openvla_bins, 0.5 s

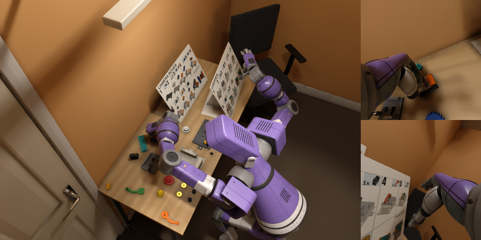R 388 -361 1788, -5 -8 100, -9 -99 -8, 96, tips 15 -12 123, 21 106 124, 4 106 125, -13 107 122. L -155 89 1730, 0 62 79, 99 9 -8, 0, tips 18 -42 101, 19 -54 104, 6 -45 66, -10 -42 58. Base. Camera 1495, -2 -58 -82

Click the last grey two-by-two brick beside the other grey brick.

128 128 128 128 128 128 255 128 128 128 128 128 128 128 128 128 128 128 128 127 125 124 136 129 128 0 128 129 129 128 128 128 128 128 126 128 127 127 128 128 128
